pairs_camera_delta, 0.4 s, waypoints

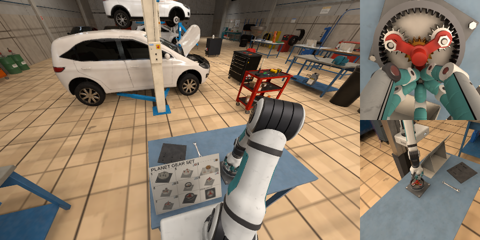R 352 333 846, 0 78 63, -25 61 -76, 11, tips 0 -13 145, 14 -5 145, 9 11 144, -7 11 144, -13 -4 145. Base. Camera 883, 0 -78 -63

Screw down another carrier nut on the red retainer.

position x=+0 y=-2 z=-2 rotation rx=+0.0 ry=-0.1 rz=-0.1 grip=+3 thumb thumb_x=+0 thumb_y=-4 thumb_z=+1 index index_x=+0 index_y=+0 index_z=+0 middle middle_x=+0 middle_y=+0 middle_z=+0 ring ring_x=+0 ring_y=+1 ring_z=+0 little little_x=-2 little_y=-1 little_z=+0 | base forward=+0 left=+0 turn_left=+0.0
